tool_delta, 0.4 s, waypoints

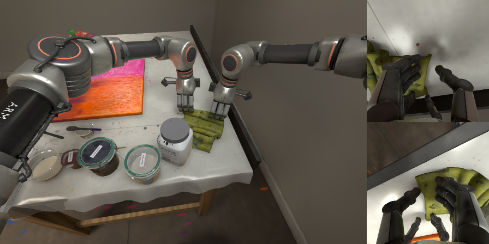R 138 480 477, -11 99 2, -22 0 -98, 30, tips 0 -25 145, 23 23 146, 0 23 146, -23 23 146. L 21 480 519, 10 99 -2, 21 0 98, 30, tips 0 25 145, 23 -22 147, 0 -22 147, -23 -22 147. Base. Camera 516, 0 75 66, 100 0 0

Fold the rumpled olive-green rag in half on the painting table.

R501500513500500500501t500500500i500500500m500500500r500500500 L501500513500500500501t500500500i500500500m500500500r500500500 B500500500
